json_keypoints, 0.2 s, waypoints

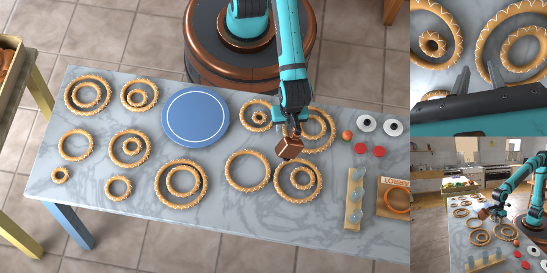R 653 295 33, 0 0 -100, -42 91 0, 37. Camera 1485 315 1620, -41 -15 -90, -33 95 -1
{"arm": {"points": [652.7, 295.0, 152.6, 664.9, 269.3, 32.6, 641.0, 320.6, 32.6]}}

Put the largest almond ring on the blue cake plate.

{"arm": {"points": [652.7, 295.4, 145.6, 667.1, 265.2, 25.6, 638.9, 325.6, 25.6]}}
